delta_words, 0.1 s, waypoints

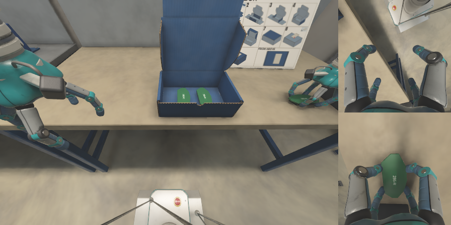R 514 295 315, -1 100 0, 68 0 73, 62, tips 0 -39 122, 36 0 122, 0 36 123, -39 0 123. L -204 184 136, 0 100 0, 34 0 -94, 101, tips 0 57 123, 57 0 123, 0 -57 123, -57 0 123. Base. Head 0 50. Camera 1109, 0 77 64, 100 0 0

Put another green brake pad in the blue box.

R left 11 up 37 near 1 tipaway 0 close 15t500527491i463500482m500463483r537500484 L right 0 tipaway 0 close 1t500501500i501500500m500500500r500500500 B500500500 E499497
